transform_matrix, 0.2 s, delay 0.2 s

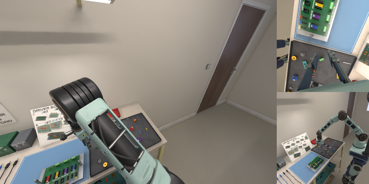R 491 256 94, 0 -1 -100, 87 50 0, 37. Base. Camera 1 96 742, 78 -38 -51, -44 -90 0
matrix: -0.501 0.865 0.004 0.491 0.865 0.501 -0.006 0.256 -0.007 0.000 -1.000 0.094; gripper: 0.037
base: 0.000 0.000 0.000

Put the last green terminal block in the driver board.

matrix: -0.651 0.759 0.006 0.497 0.759 0.651 0.000 0.208 -0.004 0.005 -1.000 0.072; gripper: 0.039
